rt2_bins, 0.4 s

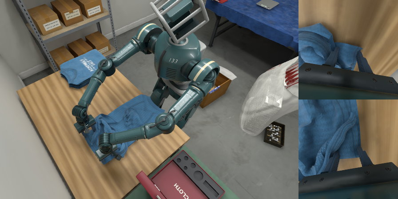R 626 -111 818, 5 8 -100, 100 -1 5, 51. L 627 93 820, 11 -7 -99, 99 1 11, 49. Base. Camera 696 541 1871, -39 -46 -80, -76 65 0

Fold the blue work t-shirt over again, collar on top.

0 128 128 127 129 134 128 137 128 128 126 128 147 127 140 128 128 128
